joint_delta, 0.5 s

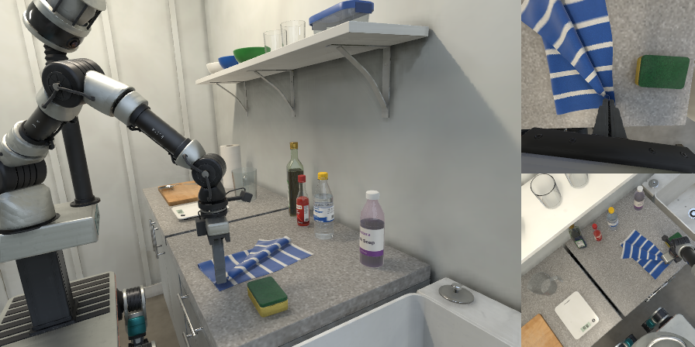R joints -40 50 16 85 -17 47 -18, 385 441 27, 0 0 -100, 98 -18 0, 2. Torso joints 249. Camera 1058 249 438, -88 42 -22, 44 89 -7

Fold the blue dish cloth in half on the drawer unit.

R493510480496516488559516
